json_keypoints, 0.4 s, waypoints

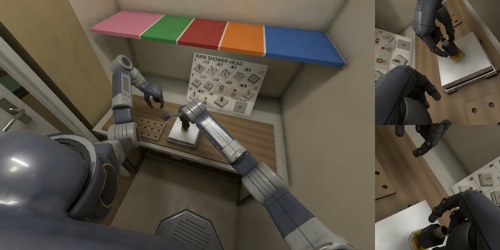R 513 219 122, 3 1 -100, 82 57 3, 18, tips 2 25 125, 27 71 126, 7 45 70, -10 41 62, -22 40 56. L 528 385 155, 0 0 -100, -31 95 0, 20, tips 15 -22 124, 15 -72 125, 6 -43 74, -10 -40 66, -21 -39 60. Camera 103 31 689, 56 23 -80, 39 -92 0
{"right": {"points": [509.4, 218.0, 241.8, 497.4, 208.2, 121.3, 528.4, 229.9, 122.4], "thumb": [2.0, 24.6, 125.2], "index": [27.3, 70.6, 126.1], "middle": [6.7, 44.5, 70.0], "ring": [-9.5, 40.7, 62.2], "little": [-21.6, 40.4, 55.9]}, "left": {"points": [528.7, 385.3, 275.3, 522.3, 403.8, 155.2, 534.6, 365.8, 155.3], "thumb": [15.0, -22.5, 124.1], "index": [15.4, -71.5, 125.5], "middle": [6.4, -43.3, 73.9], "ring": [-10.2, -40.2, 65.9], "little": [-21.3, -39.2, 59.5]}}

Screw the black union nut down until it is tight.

{"right": {"points": [509.4, 217.7, 241.8, 504.7, 213.0, 121.5, 521.1, 224.5, 122.1], "thumb": [3.9, 41.6, 124.5], "index": [27.6, 54.6, 123.5], "middle": [6.7, 44.5, 69.4], "ring": [-9.5, 40.8, 62.0], "little": [-21.4, 40.7, 55.9]}, "left": {"points": [528.8, 385.2, 275.3, 522.4, 403.6, 155.3, 534.6, 365.8, 155.4], "thumb": [15.3, -21.7, 124.1], "index": [15.3, -71.3, 125.4], "middle": [6.3, -43.4, 74.2], "ring": [-10.3, -40.4, 66.6], "little": [-21.1, -39.2, 59.3]}}
